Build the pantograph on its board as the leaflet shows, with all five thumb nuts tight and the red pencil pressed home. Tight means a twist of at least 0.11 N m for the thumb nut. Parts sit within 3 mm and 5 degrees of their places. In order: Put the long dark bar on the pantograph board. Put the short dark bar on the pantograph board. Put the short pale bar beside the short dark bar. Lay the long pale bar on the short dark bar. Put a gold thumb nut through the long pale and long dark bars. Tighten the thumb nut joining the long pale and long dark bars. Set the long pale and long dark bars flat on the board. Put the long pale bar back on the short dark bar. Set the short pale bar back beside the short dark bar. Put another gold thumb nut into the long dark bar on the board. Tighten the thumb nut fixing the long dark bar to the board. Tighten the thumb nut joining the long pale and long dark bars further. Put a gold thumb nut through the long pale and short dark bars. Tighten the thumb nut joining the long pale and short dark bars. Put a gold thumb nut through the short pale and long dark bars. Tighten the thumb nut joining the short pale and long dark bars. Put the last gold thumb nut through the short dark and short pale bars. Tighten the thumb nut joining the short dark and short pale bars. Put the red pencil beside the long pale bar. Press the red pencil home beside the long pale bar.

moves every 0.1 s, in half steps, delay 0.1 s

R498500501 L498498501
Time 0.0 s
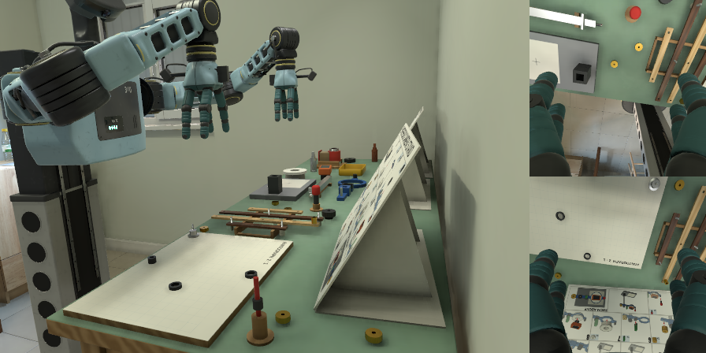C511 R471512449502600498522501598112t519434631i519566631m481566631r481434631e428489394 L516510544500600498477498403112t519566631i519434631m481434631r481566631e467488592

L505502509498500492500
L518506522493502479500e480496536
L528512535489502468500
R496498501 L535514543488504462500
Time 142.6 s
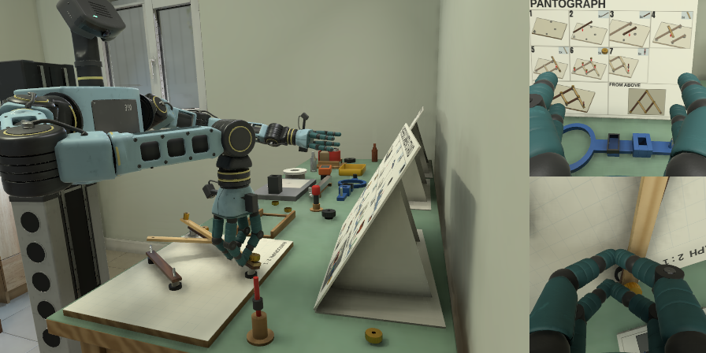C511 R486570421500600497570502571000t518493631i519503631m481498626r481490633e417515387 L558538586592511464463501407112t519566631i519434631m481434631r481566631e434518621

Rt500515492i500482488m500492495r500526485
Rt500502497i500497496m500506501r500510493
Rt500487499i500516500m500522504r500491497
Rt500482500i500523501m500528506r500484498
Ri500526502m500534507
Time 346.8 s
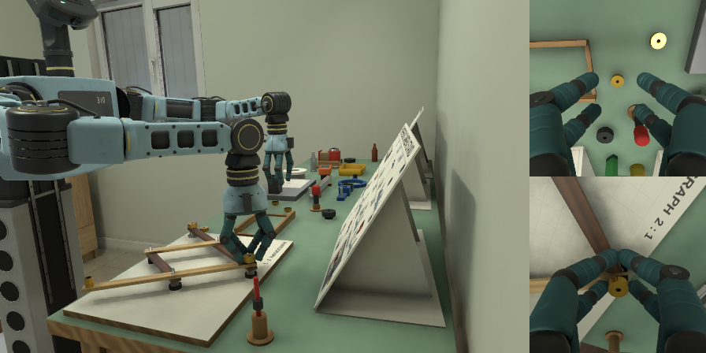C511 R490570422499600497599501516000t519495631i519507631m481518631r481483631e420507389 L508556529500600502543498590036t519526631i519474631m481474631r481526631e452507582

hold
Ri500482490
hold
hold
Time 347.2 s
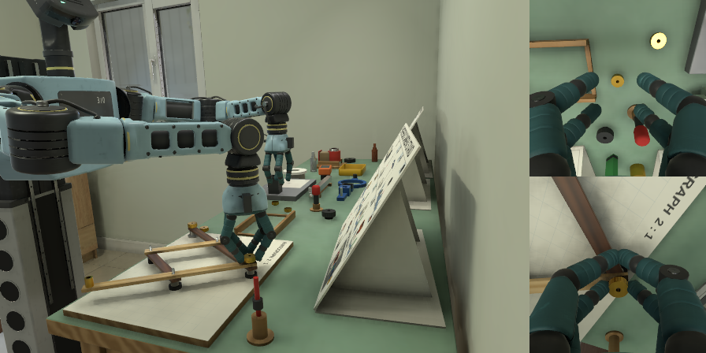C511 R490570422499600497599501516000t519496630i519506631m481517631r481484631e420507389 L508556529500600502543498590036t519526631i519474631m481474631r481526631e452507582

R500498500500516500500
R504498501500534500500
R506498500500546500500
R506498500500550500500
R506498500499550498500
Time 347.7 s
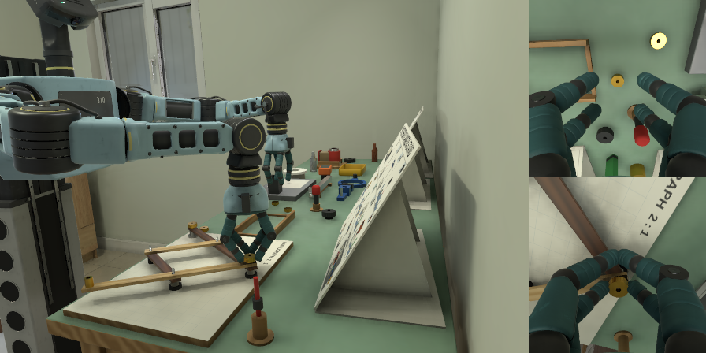C511 R490570422498600497600502502000t519496630i519506631m481517631r481484631e420507390 L508556529500600503543498590036t519526631i519474631m481474631r481526631e452507582

R506498500499550498500
R506498498499550498500
R506498498500552500500
R506498498500552500500
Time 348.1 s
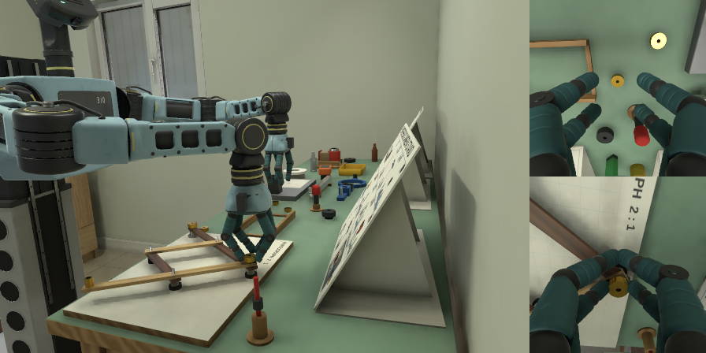C511 R491570422498600498596501472000t519496630i519506631m481517631r481484631e421508391 L508556529500600503543498590036t519526631i519474631m481474631r481526631e452507582

R506500498500550500500
R505500496500550500500
R504500494499550498500
R503498495499550498500
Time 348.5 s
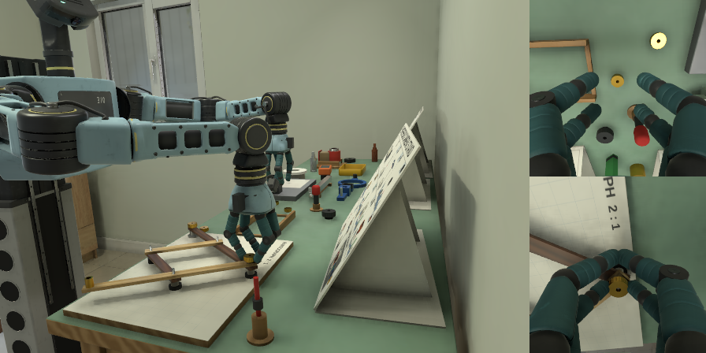C511 R492570421497600498584502445000t519496630i519506631m481517631r481484631e422508392 L508556529500600503543498590036t519526631i519474631m481474631r481526631e452507582

R503498495499550498500
R503498495500550500500
R503500495500550500500
R502500493500550500500
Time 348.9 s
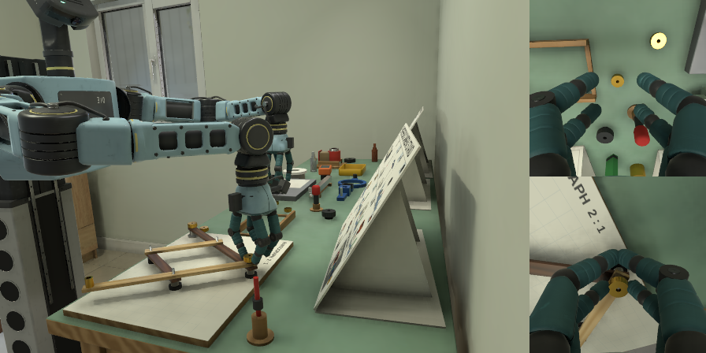C511 R493570420497600499564501423000t519496630i519506631m481517631r481484631e422508392 L508556529500600503543498590036t519526631i519474631m481474631r481526631e452507582

R500498494500550500500
R499498492500550500500
R499498492500550500500
R499498492499550498500
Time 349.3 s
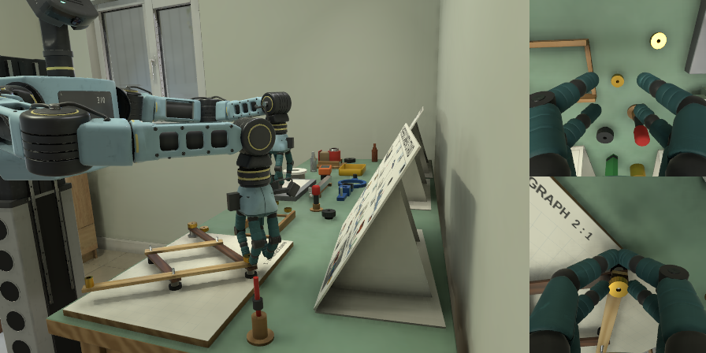C511 R493570419497600500539501408000t519496630i519506631m481517631r481484631e422509392 L508556529500600503543498590036t519526631i519474631m481474631r481526631e452507582

R499498492499552498500
R499496492499552498500
R499496492500548500500
R498496494500534500500
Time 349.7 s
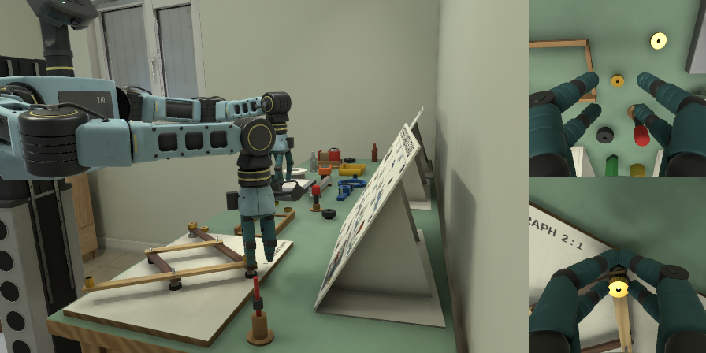C511 R493570418498600501510501400000t519496630i519506631m481517631r481484631e422509392 L508556529500600502543498590036t519526631i519474631m481474631r481526631e452507582

hold
hold
hold
hold
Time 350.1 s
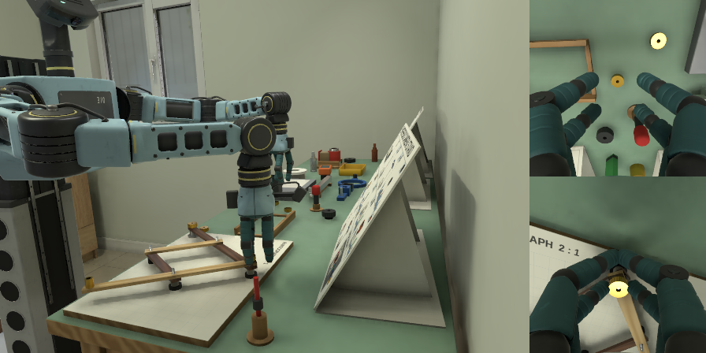C511 R493569417498600501495501400000t519496630i519506631m481517631r481484631e422509392 L508556529500600503543498590036t519526631i519474631m481474631r481526631e452507582

R497498499500516500500
R496500495500532500500
R496500493500546500500
R496498493500550500500
R496498493500552500500
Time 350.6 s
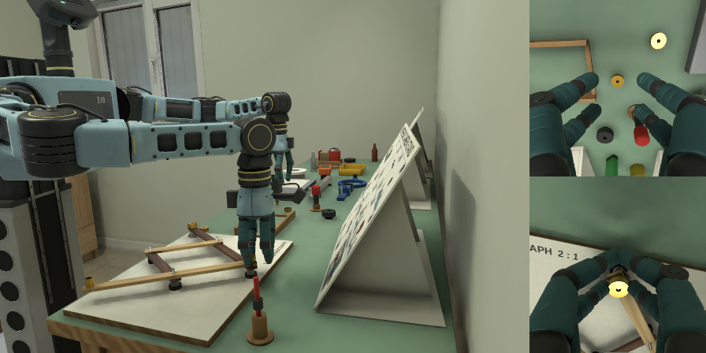C511 R493570417498600502481501402000t519496630i519506631m481517631r481484631e422509392 L508556529500600502543498590036t519526631i519474631m481474631r481526631e452507582

R494498494500550500500
R493498492500550500500
R494498494500550500500
R494500494500550500500
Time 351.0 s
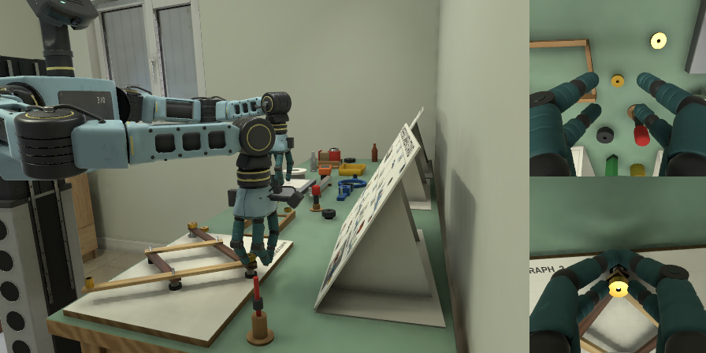C511 R493569416498600502453501412000t519496630i519506631m481517631r481484631e421509391 L508556529500600503543498590036t519526631i519474631m481474631r481526631e452507582

R492500494500550500500
R492500494500550500500
R492498494500552500500
R492500496500552500500
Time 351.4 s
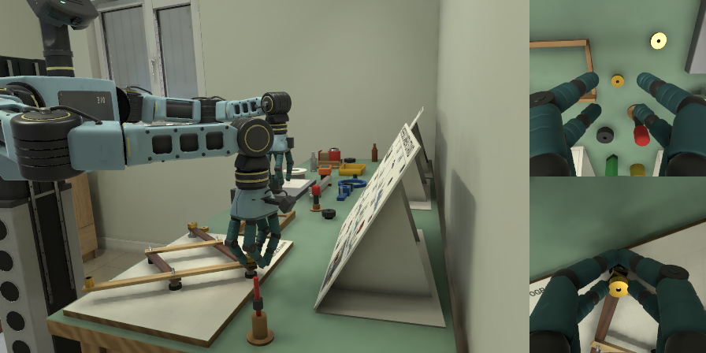C511 R492570415499600503429501429000t519496630i519506631m481517631r481484631e420510390 L508556529500600503543498590036t519526631i519474631m481474631r481526631e452507582

R491500497500550500500
R491500497500550500500
R491498497500550500500
R491498497500550500500
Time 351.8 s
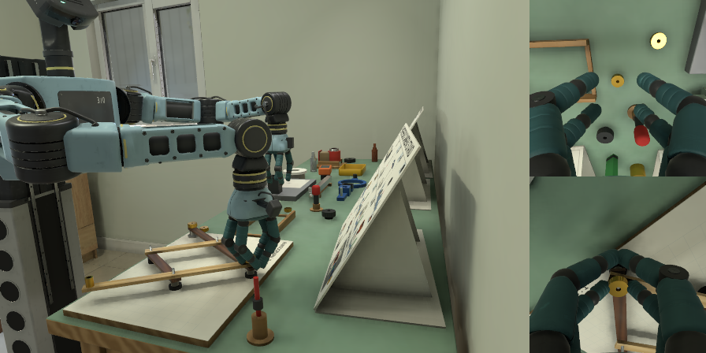C511 R491570414500600503412501453000t519496630i519506631m481517631r481484631e419510389 L508556529500600502543498590036t519526631i519474631m481474631r481526631e452507582

R491498497500550500500
R491498499500550500500
R489498499500552500500
R489498499500552500500
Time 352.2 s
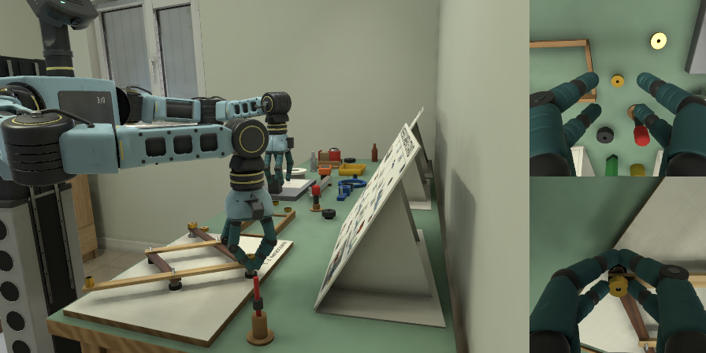C511 R490570414501600503402501481000t519496630i519506631m481517631r481484631e418511388 L508556529500600503543498590036t519526631i519474631m481474631r481526631e452507582

R489500499500552500500
R490498501500550500500
R489500499500548500500
R491500499500534500500
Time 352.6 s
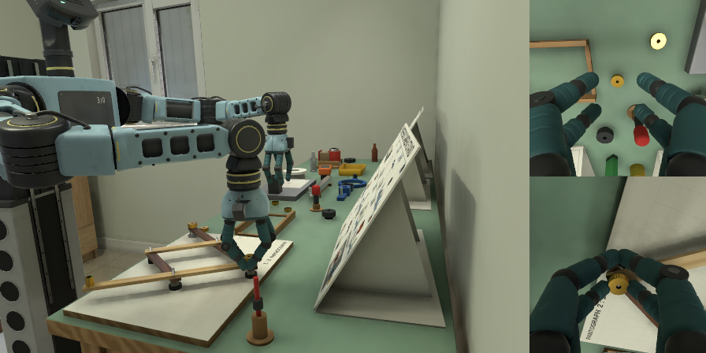C511 R489570415502600502401501511000t519496630i519506631m481517631r481485630e417511387 L508556529500600502543498590036t519526631i519474631m481474631r481526631e452507582

hold
hold
hold
hold
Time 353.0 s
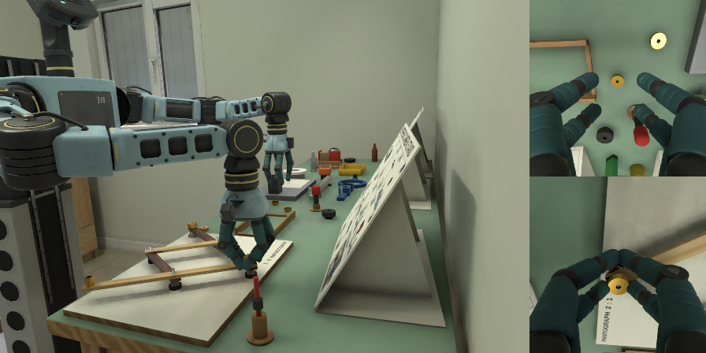C511 R488570415502600502403501525000t519496630i519506631m481517631r481484630e417512387 L508556529500600502543498590036t519526631i519474631m481474631r481526631e452507582

R496498499500518500500
R492498501500534500500
R490498501500546500500
R490498503500550500500
R490498503500550500500e499496498
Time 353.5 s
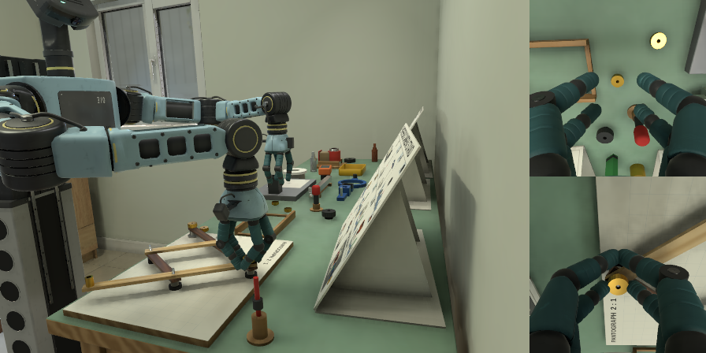C511 R488570415502600502408501539000t519496630i519506631m481517631r481484630e416512386 L508556529500600502543498590036t519526631i519474631m481474631r481526631e452507582

R489498504500552500500
R488500502500552500500
R488500502501552502500
R489500504501550502500
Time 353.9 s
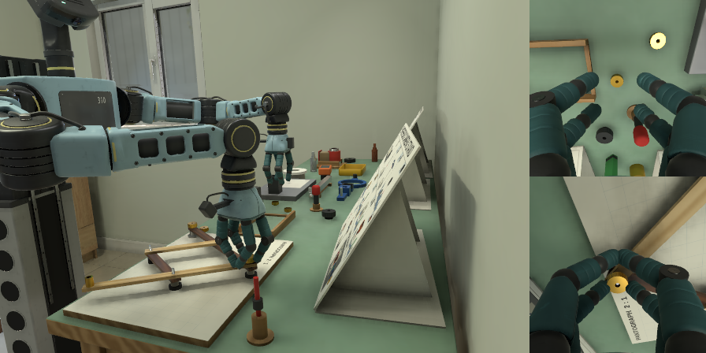C511 R487569416503600501421502561000t519496630i519506631m481516630r481484630e416511386 L508556529500600502543498590036t519526631i519474631m481474631r481526631e452507582

R488500502501550502500
R488500502500550500500
R486500502500552500500
R486498502500552500500
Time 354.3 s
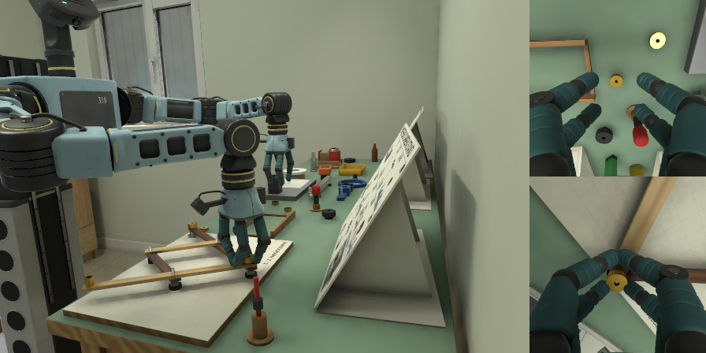C511 R487570417503600501445501584000t519496630i519506631m481514630r481484631e415512386 L508556529500600502543498590036t519526631i519474631m481474631r481526631e452507583

R489498504500552500500
R491498505501550502500
R492500507501550502500
R492500507501550502500
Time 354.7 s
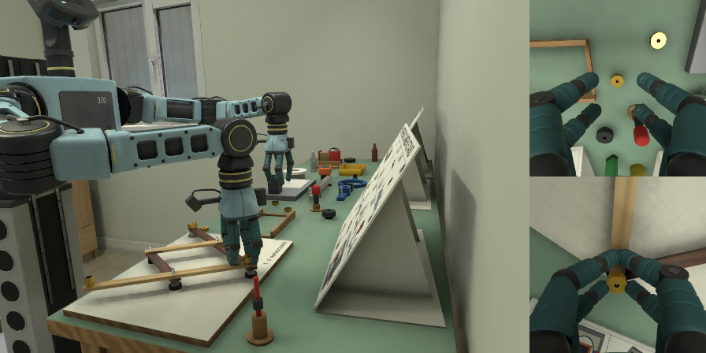C511 R486569418503600500473501596000t519496630i519506631m481515630r481483631e415513385 L508556529500600502543498590036t519526631i519474631m481474631r481526631e452507582

R490500508500552500500
R490500508500552500500
R492500509500552500500
R494500508501550502500
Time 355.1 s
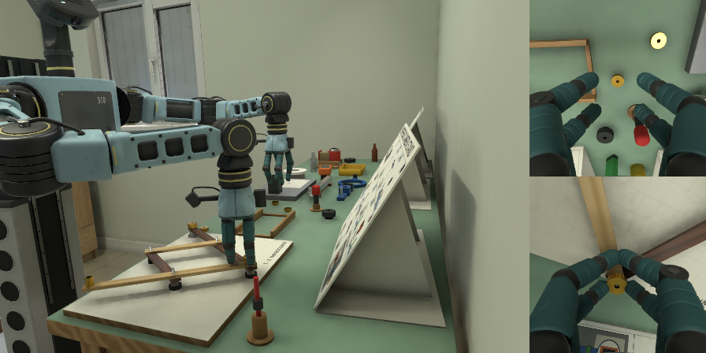C511 R486569419503600499502501600000t519496630i519506631m481515630r481483631e415513386 L508556529500600502543498590036t519526631i519474631m481474631r481526631e452507582

R496500508501550502500
R497500509500550500500
R500500506500548500500
R499500504500534500500
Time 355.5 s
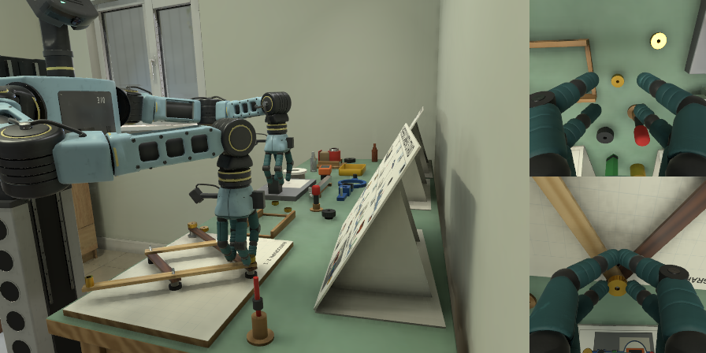C511 R486570420502600498531501595000t519496630i519506631m481516630r481483631e415514387 L508556529500600502543498590036t519526631i519474631m481474631r481526631e452507582

hold
hold
hold
hold
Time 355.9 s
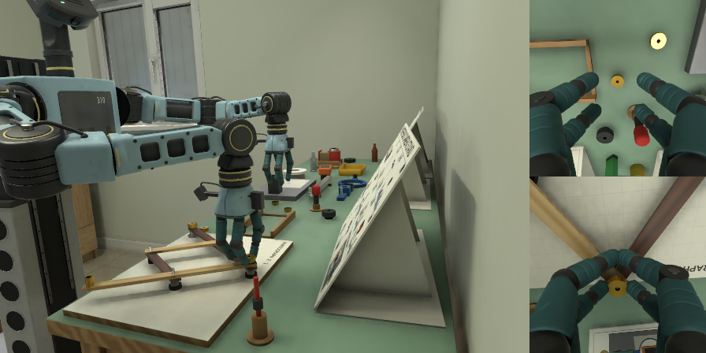C511 R486570420501600498544501590000t519496630i519506631m481516630r481483631e416515387 L508556529500600502543498590036t519526631i519474631m481474631r481526631e452507582

Rt500516491i500476485m500476488r500526487
R498500501500504500500t500517490i500474484m500474487r500528486
R499500503500514500500i500474483
R499500504500524500500
R500500506500532500500
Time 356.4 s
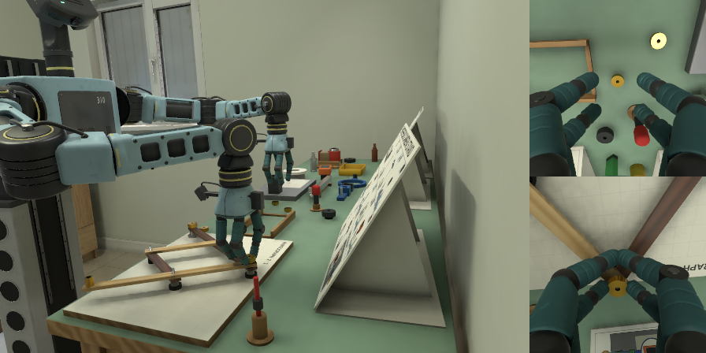C511 R486570420501600498548501588000t519496630i519506631m481516630r481484631e416515387 L508556529500600502543498590036t519526631i519474631m481474631r481526631e452507582

R500500506500534500500
R499500504500526500500
hold
hold
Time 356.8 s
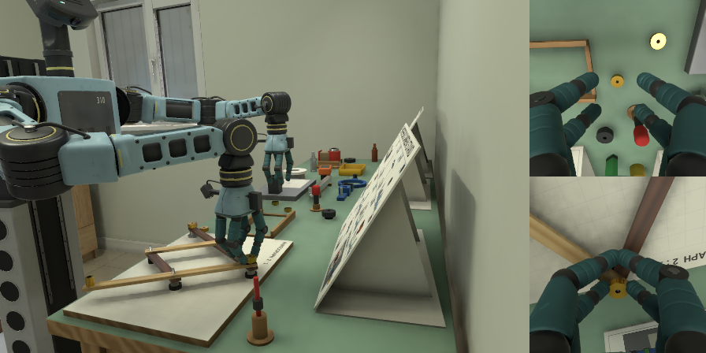C511 R487570421501600498561501579000t519496630i519506630m481516630r481484631e416515388 L508556529500600502543498590036t519526631i519474631m481474631r481526631e452507582

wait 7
Rt500509494i500483489m500481491r500520490
Rt500493499i500502497m500496497r500504497
Rt500480501i500518501m500508501r500492500
Rt500480502i500520502m500510501r500489501
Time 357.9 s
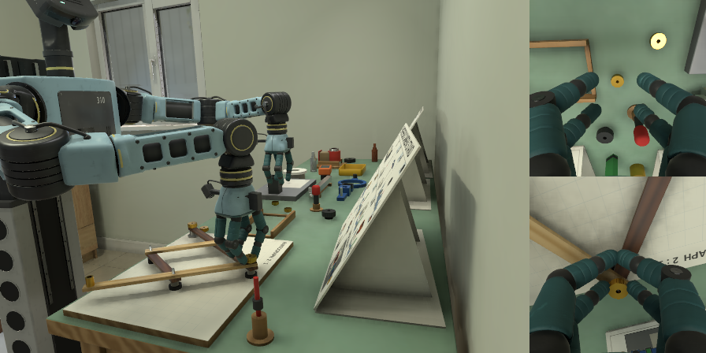C511 R487570421501600498563501578000t519494630i519506629m481517630r481484630e416515388 L508556529500600502543498590036t519526631i519474631m481474631r481526631e452507582

Rt500486501m500510501r500489501
R498498501m500505501r500494501
Rr500498500
hold
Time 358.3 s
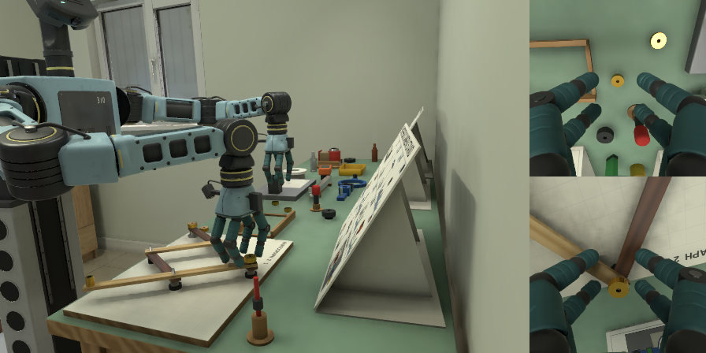C511 R487570421501600498563501578034t519474631i519525631m481527631r481473631e416515388 L508556529500600503543498590036t519526631i519474631m481474631r481526631e452507582

Rm500499500
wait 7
Rt500501500i500498500m500498500r500501500
R499498498t500505499i500491498m500491498r500508498
Rt500504500i500495500m500495500r500504500
Rt500504500i500495500m500495500r500504500
Rt500503501i500497501m500496501r500503501
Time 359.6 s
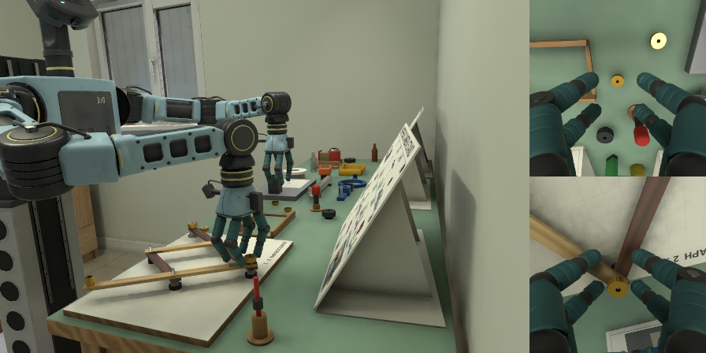C511 R487570421501600498563501578026t519478630i519520630m481521631r481478630e416515388 L508556529500600502543498590036t519526631i519474631m481474631r481526631e452507582

Rt500504500i500496500m500495500r500504500
R498500501t500504500i500495500m500495500r500504500
Rt500505500i500495500m500494500r500504500
Rt500505500i500495500m500499499r500499500
